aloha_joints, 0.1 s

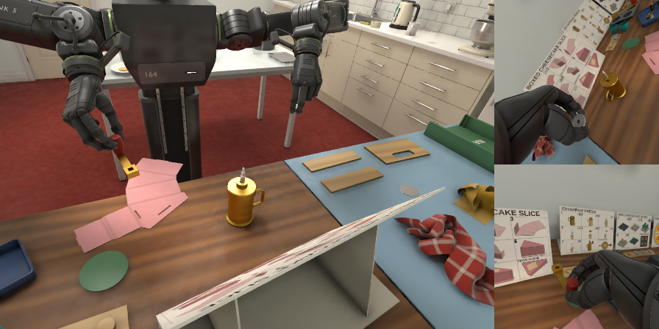R joints 121 55 -114 131 59 -70 127, 503 -152 1045, 27 42 -87, 84 -54 0, 14, tips 12 25 104, 20 52 105, 5 51 105, -8 36 47, -18 35 43. L joints 136 78 -122 131 86 -62 32, 434 247 1043, 0 1 -100, -92 39 0, 18, tips 13 -23 104, 20 -53 106, 6 -55 105, -8 -36 47, -18 -35 43. Torso joints 680. Base. Camera 971 -85 1316, -74 30 -59, 33 94 7
[2.374, 1.361, -2.134, 2.290, 1.499, -1.082, 0.563, 0.23, 0.013, -0.023, 0.104, 0.020, -0.053, 0.106, 0.006, -0.055, 0.105, -0.008, -0.036, 0.047, -0.018, -0.035, 0.043, 2.118, 0.953, -1.982, 2.285, 1.024, -1.218, 2.216, 0.17, 0.012, 0.025, 0.104, 0.020, 0.052, 0.105, 0.005, 0.051, 0.105, -0.008, 0.036, 0.047, -0.018, 0.035, 0.043, 0.680, 0.000, 0.000, 0.000]

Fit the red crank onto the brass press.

[2.375, 1.366, -2.134, 2.290, 1.500, -1.082, 0.558, 0.04, 0.014, -0.038, 0.100, 0.018, -0.043, 0.103, 0.006, -0.050, 0.103, -0.009, -0.035, 0.047, -0.018, -0.035, 0.042, 2.119, 0.949, -1.980, 2.286, 1.024, -1.222, 2.219, 0.00, 0.014, 0.041, 0.099, 0.019, 0.042, 0.102, 0.005, 0.043, 0.101, -0.008, 0.035, 0.047, -0.018, 0.035, 0.043, 0.680, 0.010, -0.029, 0.001]
